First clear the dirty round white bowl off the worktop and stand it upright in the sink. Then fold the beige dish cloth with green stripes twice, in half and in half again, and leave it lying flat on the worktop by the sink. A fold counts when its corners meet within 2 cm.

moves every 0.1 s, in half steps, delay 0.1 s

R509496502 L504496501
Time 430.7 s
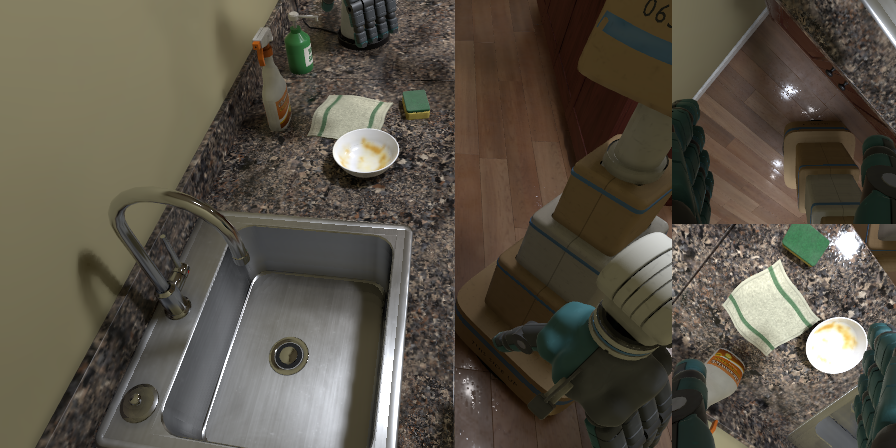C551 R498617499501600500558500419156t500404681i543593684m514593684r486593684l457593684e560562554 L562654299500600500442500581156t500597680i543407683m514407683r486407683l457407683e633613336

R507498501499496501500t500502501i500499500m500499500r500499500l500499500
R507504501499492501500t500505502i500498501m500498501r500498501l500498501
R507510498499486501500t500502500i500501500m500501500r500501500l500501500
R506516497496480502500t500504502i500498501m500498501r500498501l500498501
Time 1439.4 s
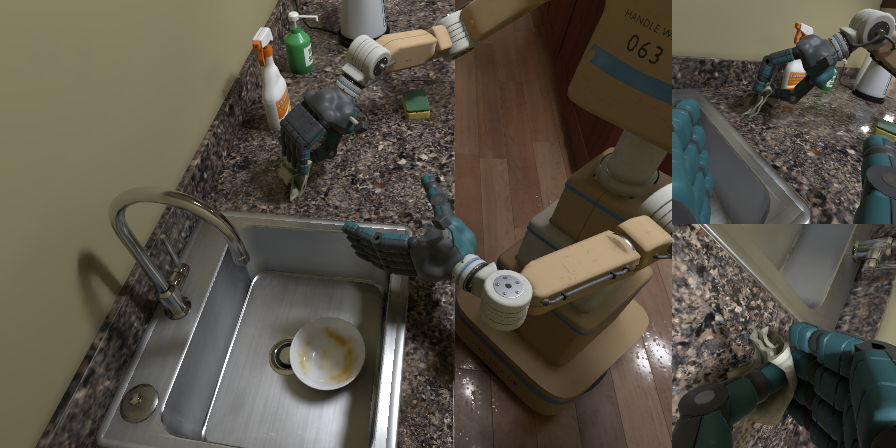C551 R466673444438568460439427469000t500489677i543515683m514515683r486515683l457515683e567647525 L515665391442511581578477558156t500597680i543407683m514407683r486407683l457407683e631649367

R517504511
R520502511
R523502510499500501500
R523502510
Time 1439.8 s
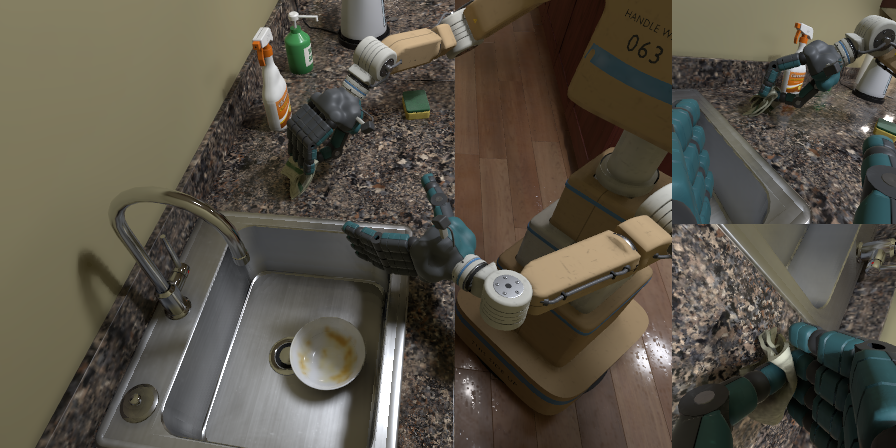C551 R470675446438567460440426470000t500489677i543515683m514515683r486515683l457515683e570648529 L515665391442511581578477558156t500597680i543407683m514407683r486407683l457407683e631649367

R522502512
R522502512
R523502510
R523502510
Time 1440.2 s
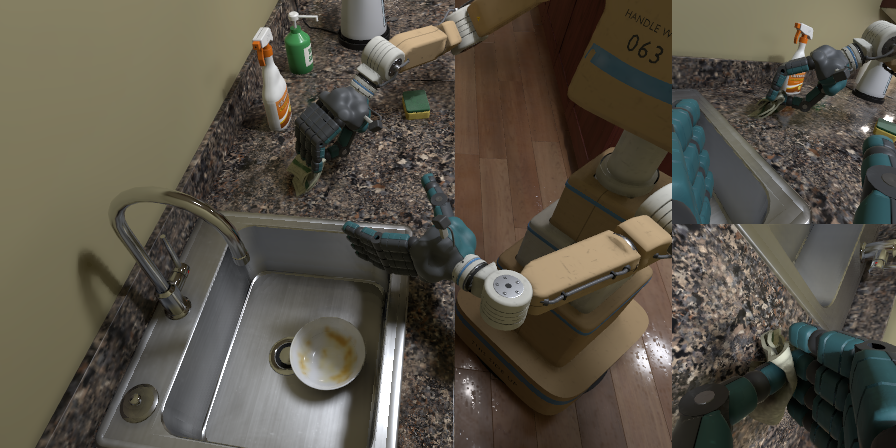C551 R473676448438567460440426470000t500489676i543515683m514515683r486515683l457515683e572648532 L515665391442511581578477558156t500597680i543407683m514407683r486407683l457407683e631649367

R522500512
R522500512
R519500512500500503500
R520504513
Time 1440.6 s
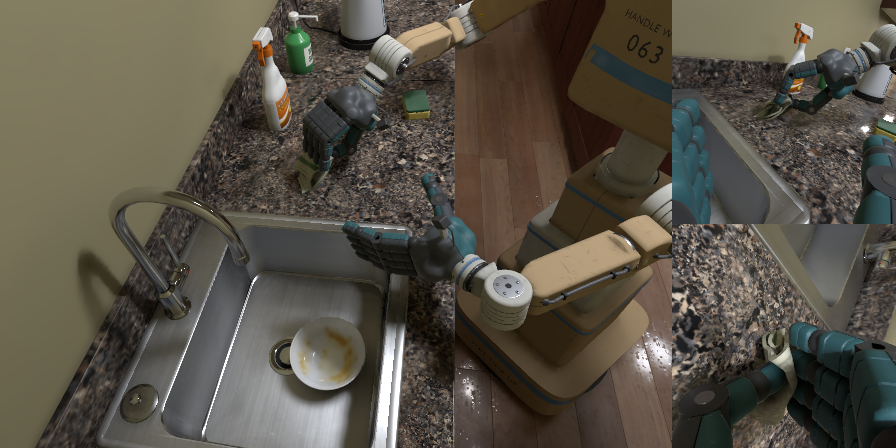C551 R478677451437567460440426470000t500489676i543515683m514515683r486515683l457515683e575647536 L515665391442511581578477558156t500597680i543407683m514407683r486407683l457407683e631649367

R520504513
R520504513500498500500
R520504511
R520506511
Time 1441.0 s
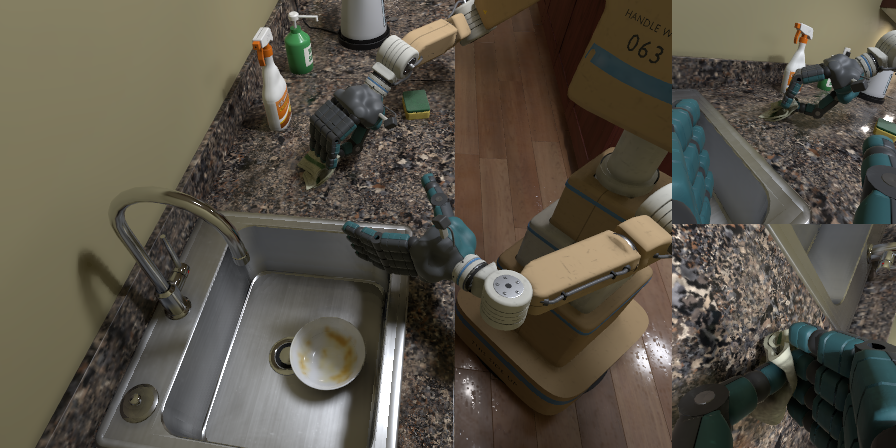C551 R481679454437567460440426470000t500489676i543515683m514515683r486515683l457515683e579646540 L515665391442511581578477558156t500597680i543407683m514407683r486407683l457407683e631649367

R519506509
R519506509
R519506509
R520506511503500500500
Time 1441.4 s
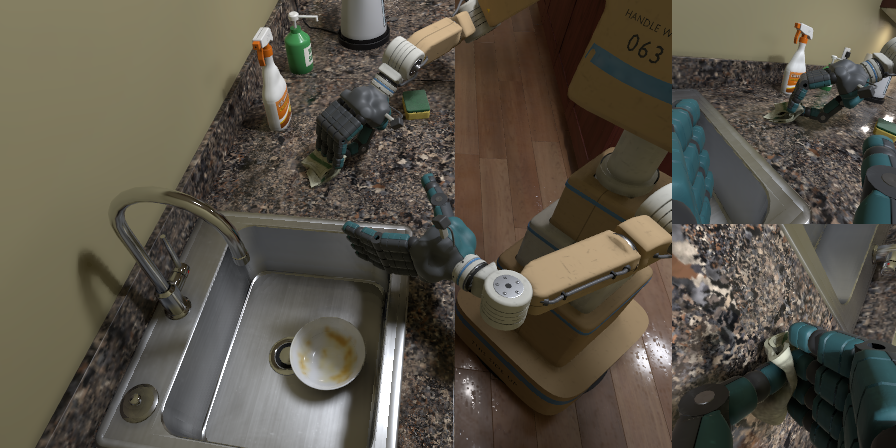C551 R485681455437567460440426470000t500489676i543515683m514515683r486515683l457515683e582646543 L515665391442511581578477558156t500597680i543407683m514407683r486407683l457407683e631649367

R520506511
R520506511
R519506509
R517506511500498500500
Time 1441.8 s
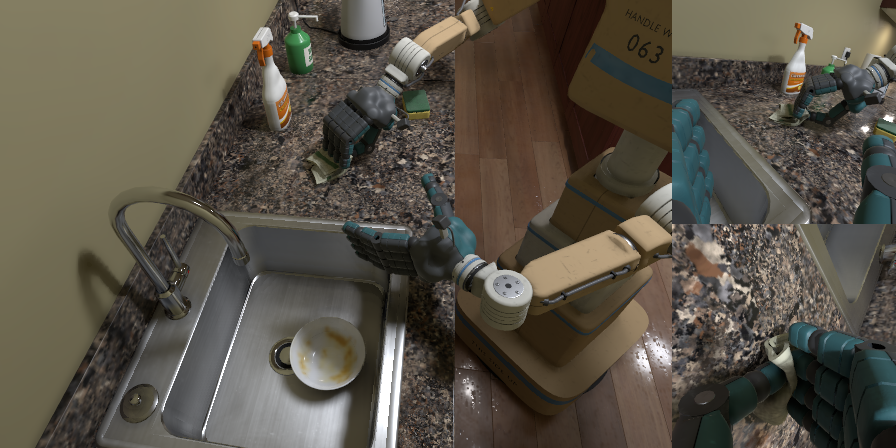C551 R489683458437567461440426469000t500489677i543515683m514515683r486515683l457515683e586646545 L515665391442511581578477558156t500597680i543407683m514407683r486407683l457407683e631649367

R519508512
R517506511
R516504506503500500500
R513504507
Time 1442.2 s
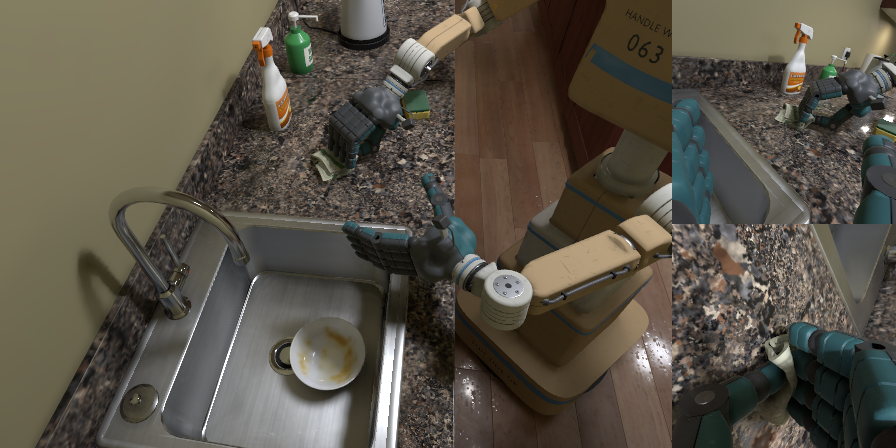C551 R492686460438568461440426468000t500489677i543515683m514515683r486515683l457515683e589645548 L515665391442511581578477558156t500597680i543407683m514407683r486407683l457407683e631649367

R510504504
R506500503
hold
hold
R500492500
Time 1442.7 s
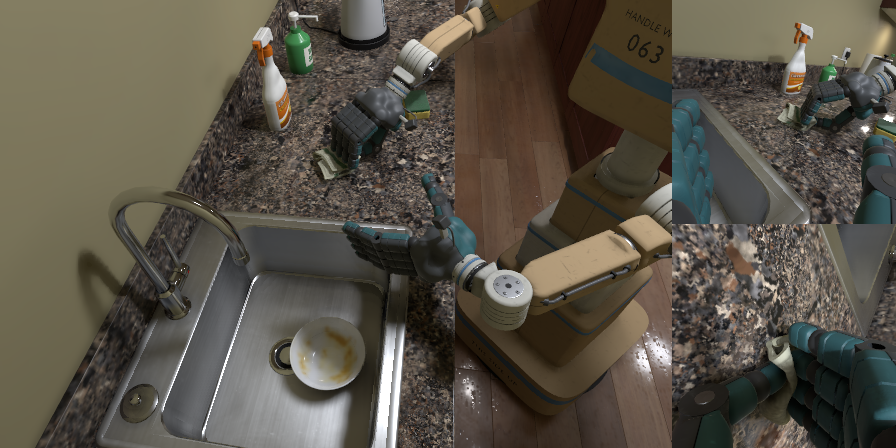C551 R493686461438568461440427468000t500489677i543515683m514515683r486515683l457515683e590645548 L515665391442511581578477558156t500597680i543407683m514407683r486407683l457407683e631649367

R497488497500500497500
R494486495501502496500
R491484492503502494500
R488482489504502493500
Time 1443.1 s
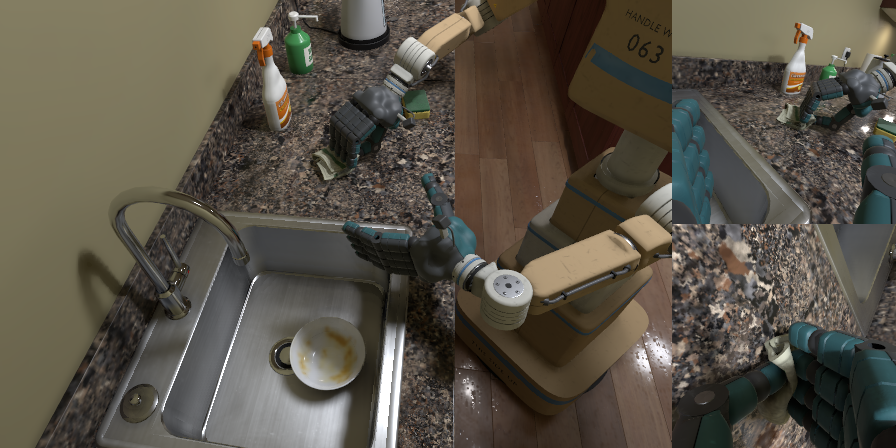C551 R492685460439570462438428468000t500489677i543515683m514515683r486515683l457515683e587644547 L515665391442511581578477558156t500597680i543407683m514407683r486407683l457407683e631649367

R487478488505504491500
R487478491505504491500
R486478492504504493500
R486480492502504491500
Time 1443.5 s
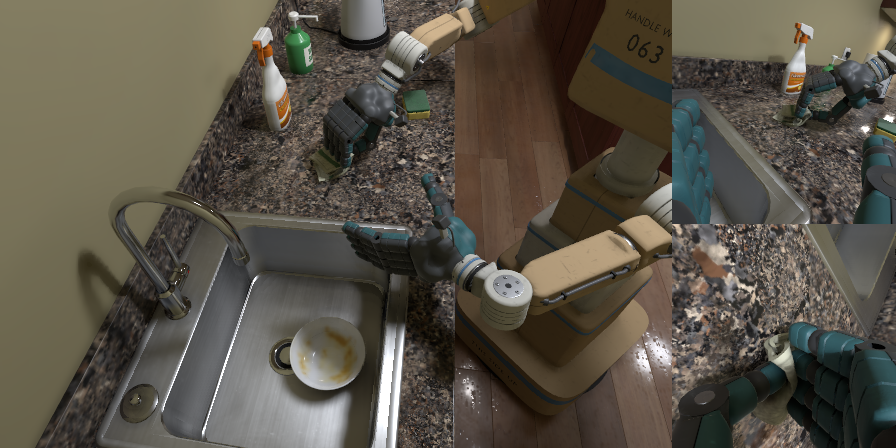C551 R489682458443574465433433468000t500489677i543515683m514515683r486515683l457515683e581644544 L515665391442511581578477559156t500597680i543407683m514407683r486407683l457407683e631649367

R487478493504502490500
R486480495507504490500
R484480494507506490500
R484480488507506487500
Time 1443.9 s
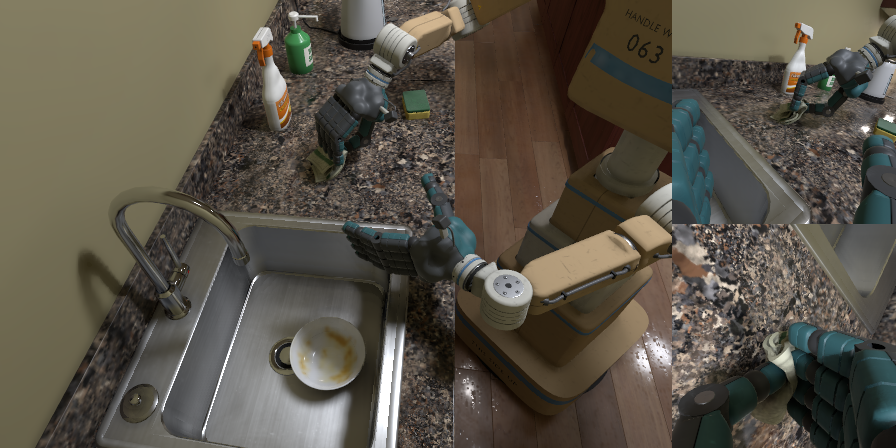C551 R485678457447579469428439468000t500489677i543515683m514515683r486515683l457515683e573642539 L515665391442511581578477559156t500597680i543407683m514407683r486407683l457407683e631649367

R483480489508506486500
R481480491509506484500
R481480491509506484500t500513494
R483482489508506486500m500492497r500492497
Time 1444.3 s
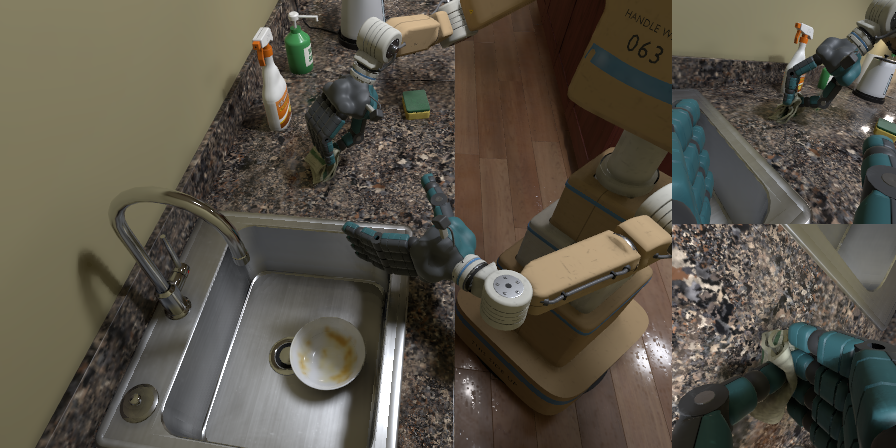C551 R480675455456587477419451468000t500488677i543514683m514515683r486515683l457514683e562642527 L515665391442511581578477559156t500597680i543407683m514407683r486407683l457407683e631649367

R484482491508506486500
R487484493509506484500
R491486495509506484500
R496490496508506486500
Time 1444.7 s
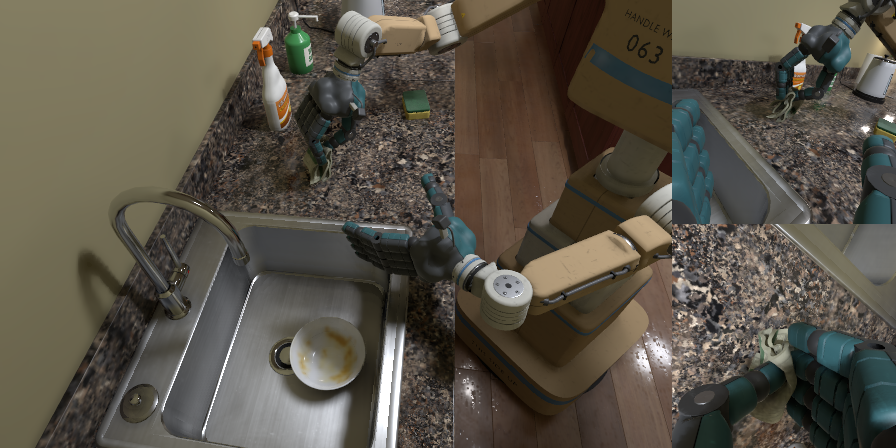C551 R477673453465592483413461469000t500488677i543514683m514514683r486514683l457514683e556640519 L515665391442511581578477559156t500597680i543407683m514407683r486407683l457407683e631649367

R500492497508506486500
R504496498508506486500
R506496500508506486500
R508498500509504484500
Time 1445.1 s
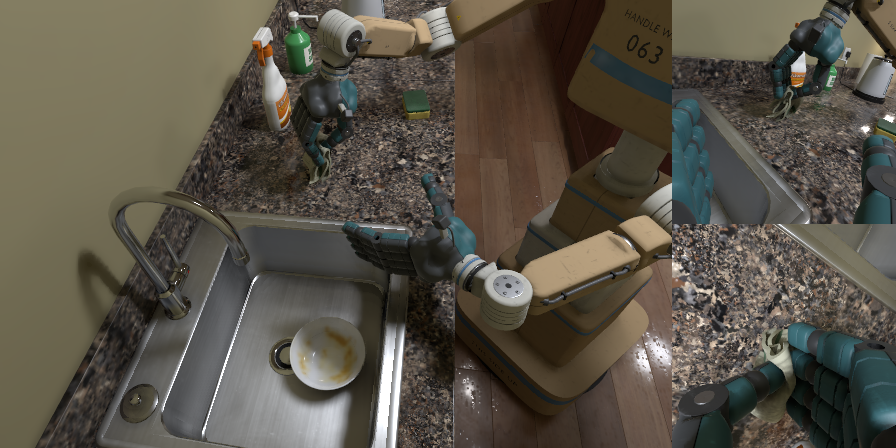C551 R476672453476596490408474471000t500488677i543514683m514514683r486514683l457514683e551638510 L515665391442511581578477559156t500597680i543407683m514407683r486407683l457407683e631650367

R511498500508504483500
R514498502505504486500
R514500505505504488500
R514504505505504491500
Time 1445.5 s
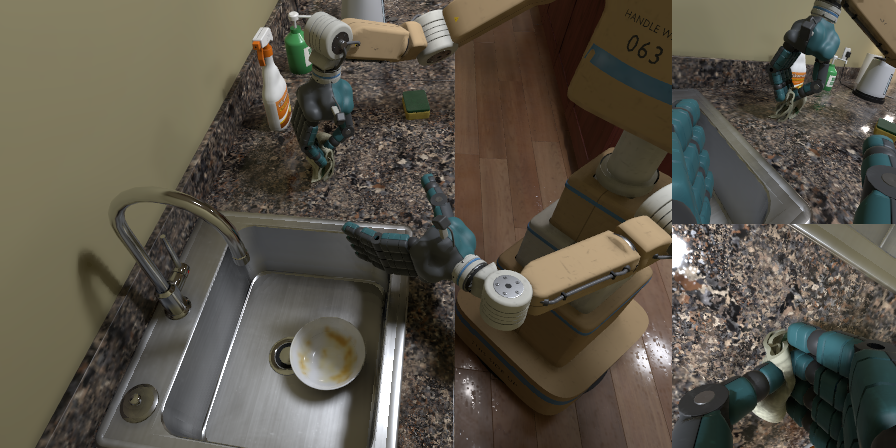C551 R478673453489599496405488473000t500488677i543514683m514514683r486514683l457514683e547636503 L515665391442511581578477559156t500597680i543407683m514407683r486407683l457407683e631650367

R516506504504502493500
R519510504501500493500
R523512505501502493500
R523512505503502494500
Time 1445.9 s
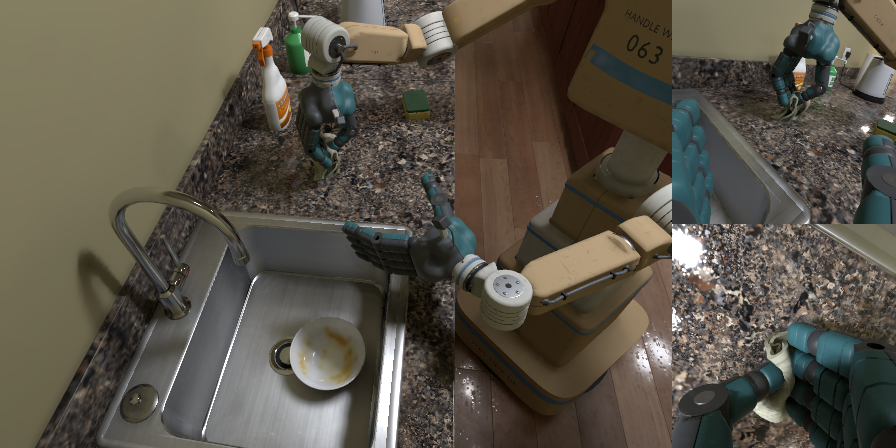C551 R481675454495600498404494474000t500488678i543514683m514514683r486514683l457514683e548638503 L515665391442511581578477558156t500597680i543407683m514407683r486407683l457407683e631650367

R523512505503502494500
R521512506503502494500
R521510506501500496500
R520510505
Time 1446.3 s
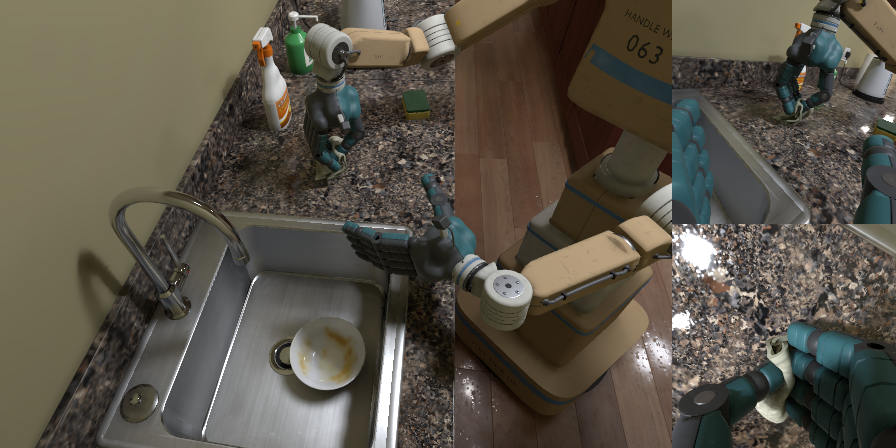C551 R485679455498600500403498475000t500488678i543514683m514514683r486514683l457514683e549639503 L515665391442511581578477558156t500597680i543407683m514407683r486407683l457407683e631650367

R523512505
R523512505
R523510505
R520510505
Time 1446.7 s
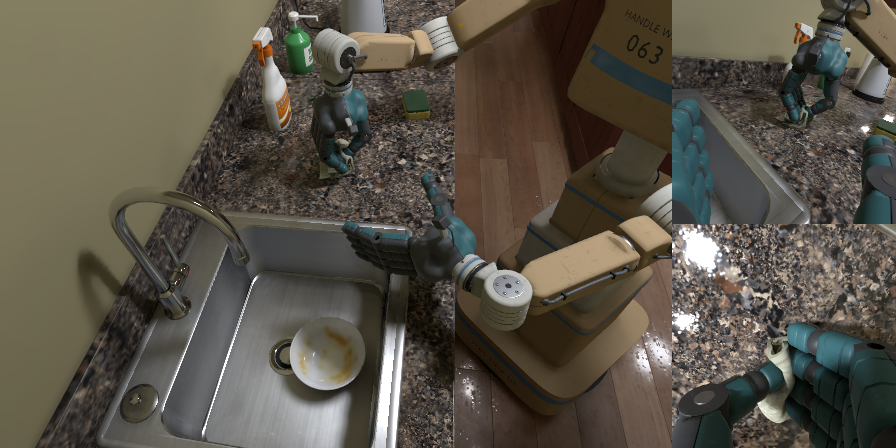C551 R489682456499600500403499474000t500488678i543514683m514514683r486514683l457514683e552642505 L515665391442511581578477558156t500597680i543407683m514407683r486407683l457407683e631649367

R514508505
R511504502
R511502502
hold
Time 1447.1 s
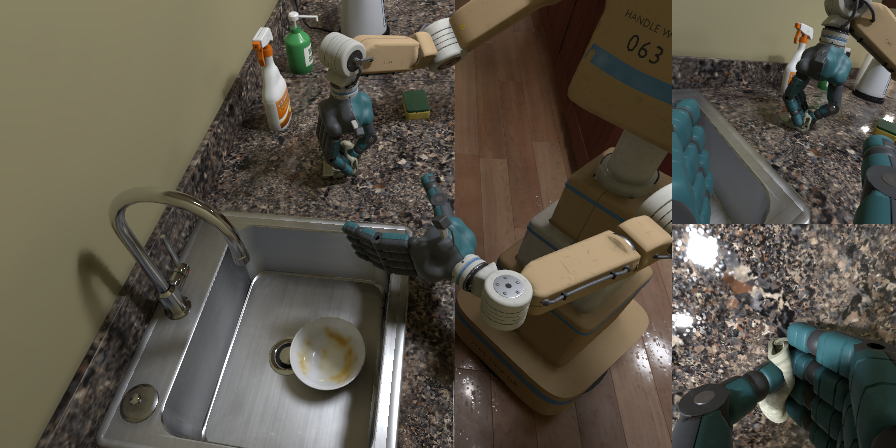C551 R492684457499600500403499475000t500488678i543514683m514514683r486514683l457514683e554644507 L515665391442511581578477558156t500597680i543407683m514407683r486407683l457407683e631649367

hold
R503498500
hold
hold
R506496500499500501500
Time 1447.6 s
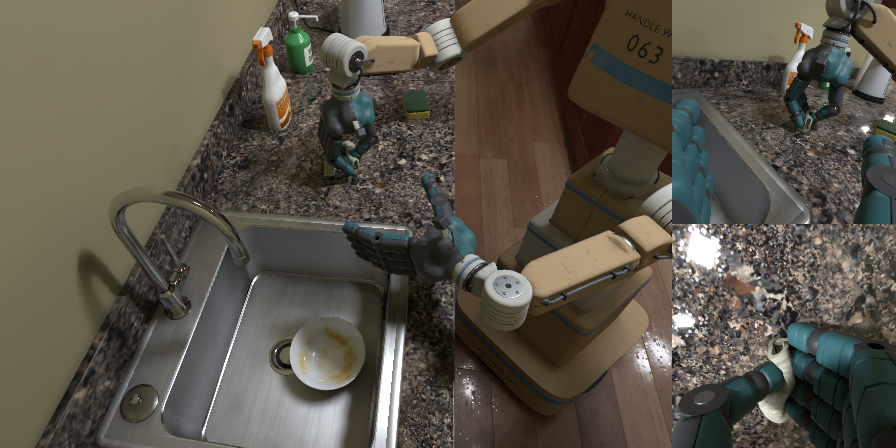C551 R493685457499600500403499474000t500488678i543514683m514514683r486514683l457514683e555644507 L515665391442511581578477558156t500597680i543407683m514407683r486407683l457407683e631649367

R506496500497500506500
R506498503496498510500
R509498505495498514500
R512498505494498519500
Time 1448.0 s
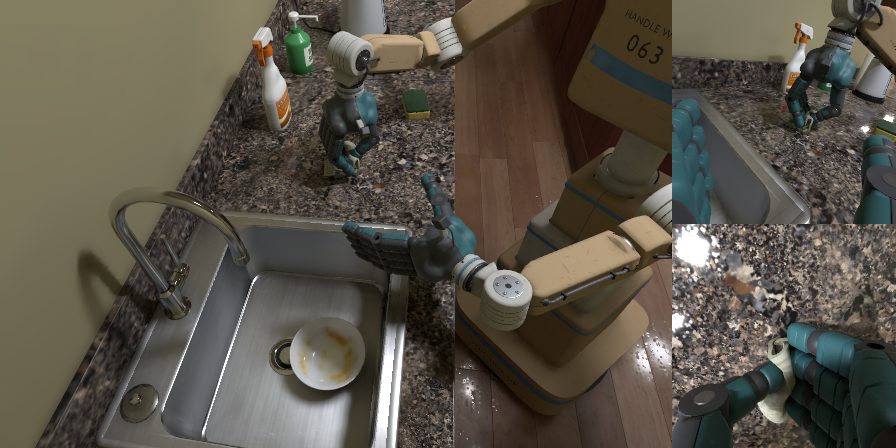C551 R493685457494600498404493474000t500488678i543514683m514514683r486514683l457514683e556645510 L515665391442511581578477558156t500597680i543407683m514407683r486407683l457407683e631649367

R513498504492496520500
R511498502492496520500
R511496502492496520500
R511498502494496521500
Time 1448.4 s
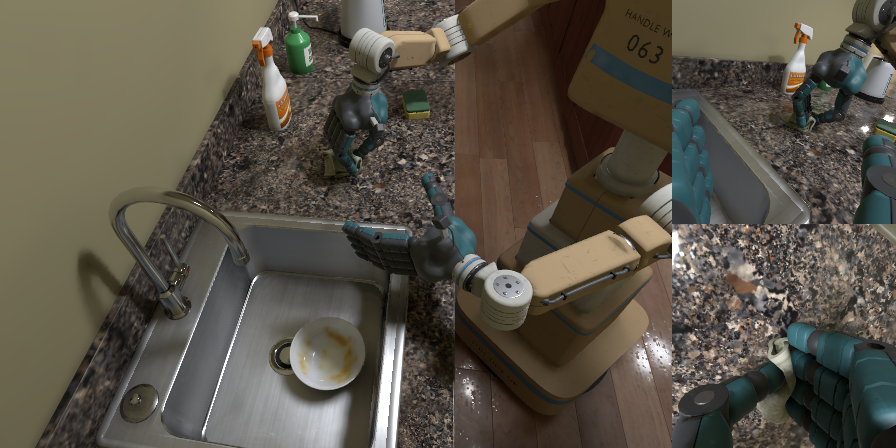C551 R495685458479597492407477472000t500488677i543514683m514514683r486514683l457514683e563647518 L515665391442511581578477558156t500597680i543407683m514407683r486407683l457407683e631649367

R513498504494496521500
R511498502491496522500
R511498502489496520500
R510500504489494520500
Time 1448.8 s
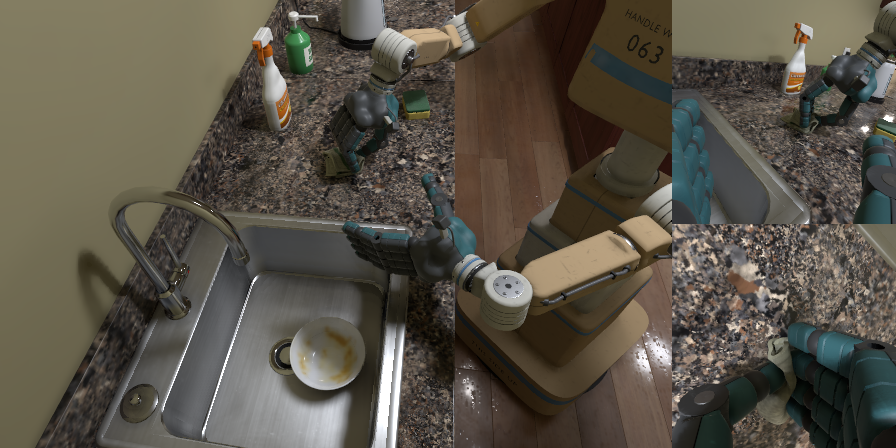C551 R497685458463592486413461471000t500488677i543514683m514514683r486514683l457514683e571649527 L515665391442511581578477558156t500597680i543407683m514407683r486407683l457407683e631649367

R511500502489494520500
R511500502491496522500
R511498502491496522500
R510500504489494520500
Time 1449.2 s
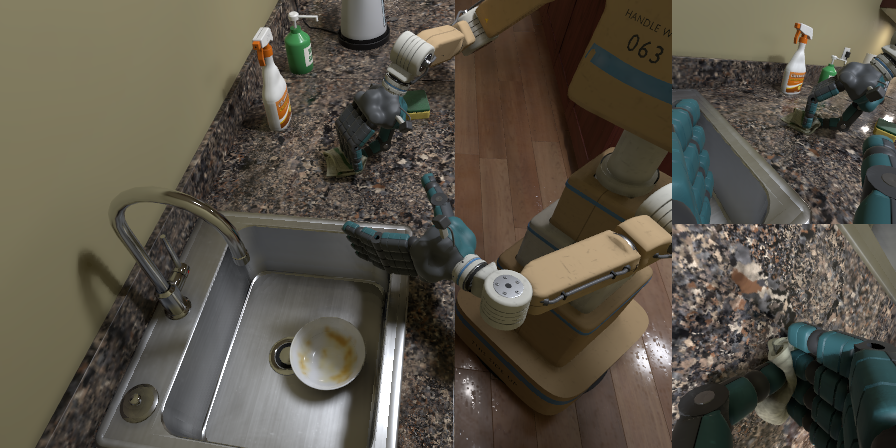C551 R498685459450584478421446471000t500489677i543514683m514514683r486514683l457514683e580650535 L515665391442511581578477558156t500597680i543407683m514407683r486407683l457407683e631649367

R510502504489494520500
R510500504491496519500
R510500504492496517500
R510498501493496513500i500492497
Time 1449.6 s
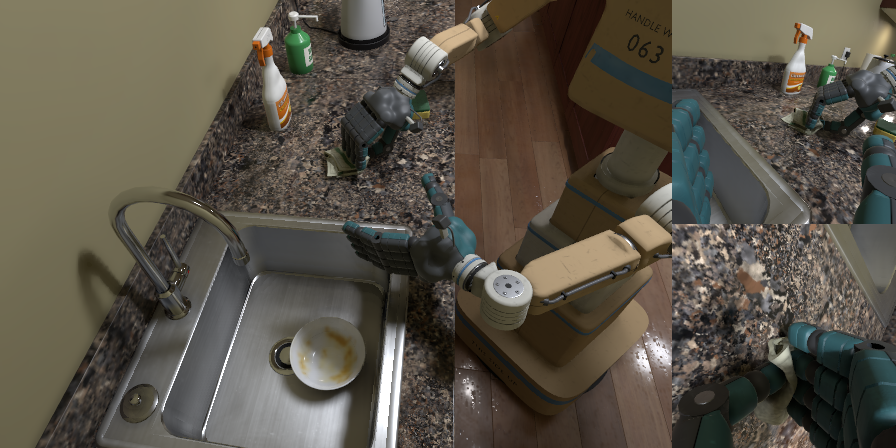C551 R499686459440574471431433473000t500489677i543514683m514514683r486514683l457514683e590651541 L515665391442511581578477558156t500597680i543407683m514407683r486407683l457407683e631649367

R507498501498498509500
R504494501499500504500t500508497i500494498m500494498r500494498l500494498
R501492501t500497502i500500499m500500499r500500499l500500499
R501492501t500490503i500504500m500504500r500504500l500504500
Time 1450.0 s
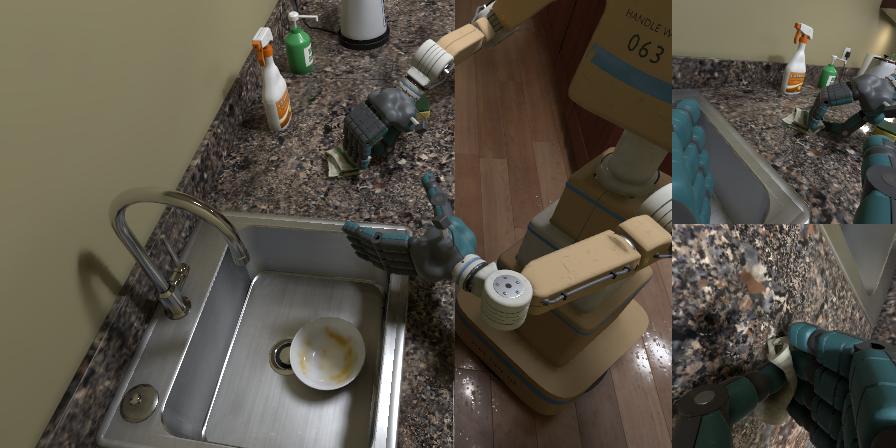C551 R500685460436570468435429473001t500489677i543515683m514515683r486515683l457515683e595651544 L515665391442511581578477558156t500597680i543407683m514407683r486407683l457407683e631649367

R503492503t500489503
R504492501t500484503i500508500m500509500r500509500l500508500
R504492501t500490502i500503500m500504500r500504500l500503500
R506490503t500490501i500507500m500507500r500507500l500507500
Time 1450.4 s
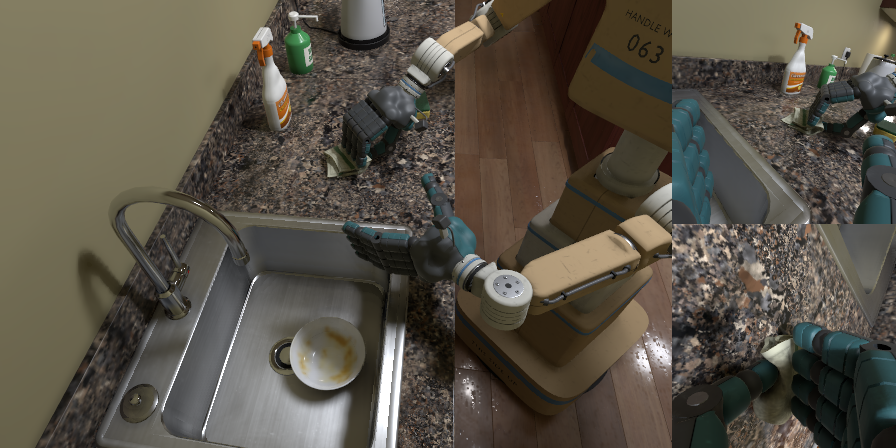C551 R500685460436570468435429473018t500477680i543521683m514521683r486521683l457521683e594650545 L515665391442511581578477558156t500597680i543407683m514407683r486407683l457407683e631649367

R509488502t500496500i500503500m500503500r500503500l500503500
R509486502t500493500i500508500m500508500r500508500l500508500
R506488503t500489500i500511500m500511500r500511500l500511500
R503492503t500489500i500511500m500511500r500511500l500511500
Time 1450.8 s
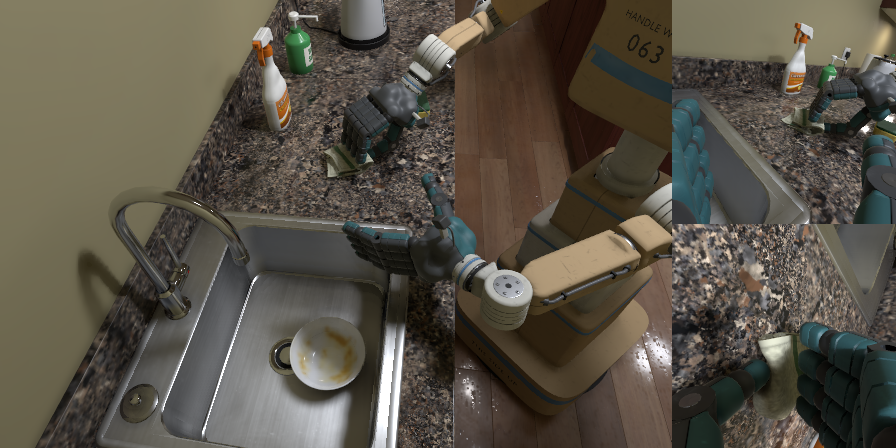C551 R501683461436570468435429473031t500470680i543527683m514527683r486527683l457527683e594649546 L515665391442511581578477558156t500597680i543407683m514407683r486407683l457407683e631649367

hold
hold
hold
hold
R503488500500500497500t500497500i500503500m500503500r500503500l500503500
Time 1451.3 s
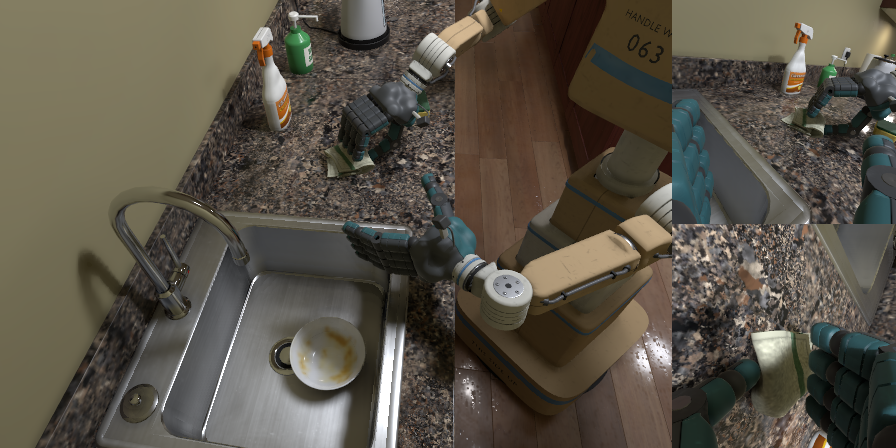C551 R501683461436570468435429473049t500461680i543536683m514536683r486536683l457536683e593648547 L515665391442511581578477558156t500597680i543407683m514407683r486407683l457407683e631649367

R500480500501500493500t500497500
R497474500504502487500t500492500i500508500m500508500r500508500l500508500
R496472502505502483500t500497500i500502500m500502500r500502500l500502500
R493474499506502479500t500493500i500506500m500506500r500506500l500506500
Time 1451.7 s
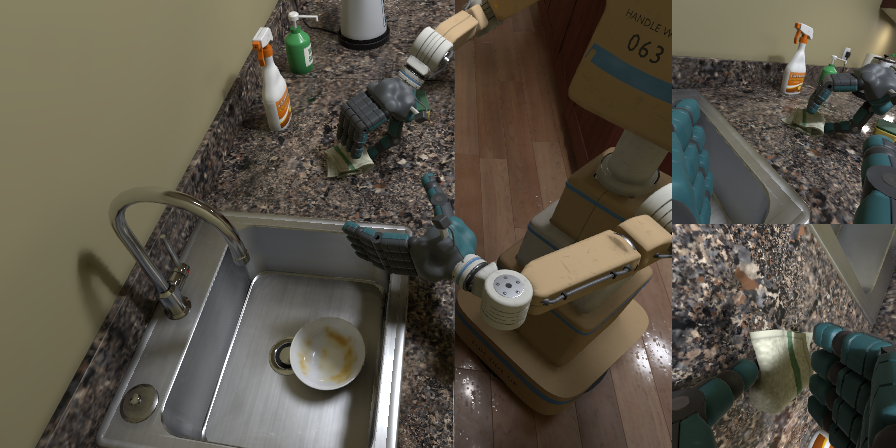C551 R501680461440574470431433473056t500458680i543540683m514540683r486540683l457540683e588644548 L515665391442511581578477559156t500597680i543407683m514407683r486407683l457407683e631649367

R491478498506504476500t500497500i500502500m500502500r500502500l500502500
R491482498507506474500t500492500i500507500m500507500r500507500l500507500
R493486496509506476500t500497500i500502500m500502500r500502500l500502500
R490488493509506476500t500492500i500507500m500507500r500507500l500507500
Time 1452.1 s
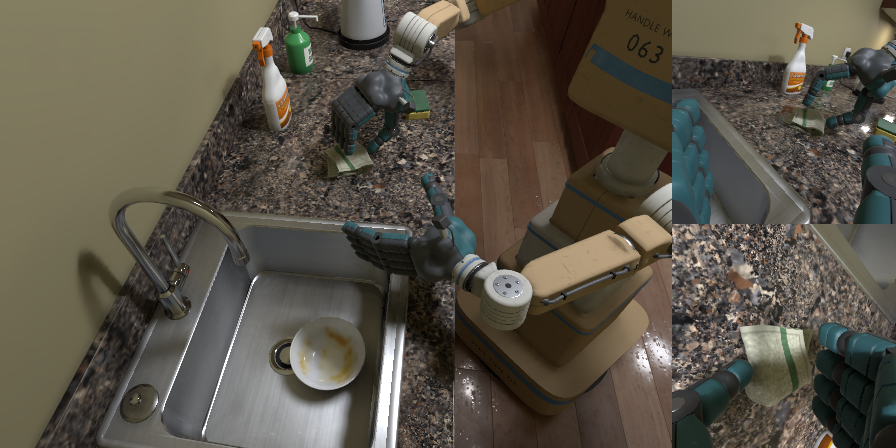C551 R499676461453585475420447473065t500453680i543544683m514544683r486544683l457544683e575638545 L515665391442511581578477559156t500597680i543407683m514407683r486407683l457407683e631649367

R490490493509506476500t500497500i500502500m500502500r500502500l500502500
R487490493512506475500t500492500i500507500m500507500r500507500l500507500
R487492493510508477500t500497500i500502500m500502500r500502500l500502500
R487492491509508476500t500492500i500507500m500507500r500507500l500507500
